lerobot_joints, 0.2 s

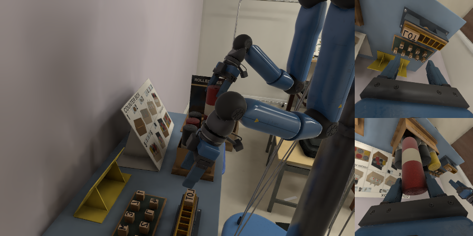R joints -26 -9 136 12 -97 -19, 386 -14 307, 35 40 -85, -76 65 0, 59. L joints 35 -12 122 6 -88 -16, 386 399 205, 37 12 -92, -31 95 0, 68. Torso joints 832. Camera 291 915 626, 23 -87 -44, -96 -28 6
{"right_j1.pos": -26.0, "right_j2.pos": -8.9, "right_j3.pos": 136.5, "right_j4.pos": 12.2, "right_j5.pos": -97.4, "right_j6.pos": -18.6, "right_grip.pos": 63, "left_j1.pos": 34.9, "left_j2.pos": -11.9, "left_j3.pos": 122.4, "left_j4.pos": 6.3, "left_j5.pos": -88.4, "left_j6.pos": -15.5, "left_grip.pos": 73, "t1.pos": 832.0}

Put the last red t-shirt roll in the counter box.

{"right_j1.pos": -25.9, "right_j2.pos": -10.0, "right_j3.pos": 135.0, "right_j4.pos": 12.2, "right_j5.pos": -94.9, "right_j6.pos": -19.2, "right_grip.pos": 49, "left_j1.pos": 34.9, "left_j2.pos": -11.9, "left_j3.pos": 122.4, "left_j4.pos": 6.3, "left_j5.pos": -88.4, "left_j6.pos": -15.6, "left_grip.pos": 73, "t1.pos": 832.0}
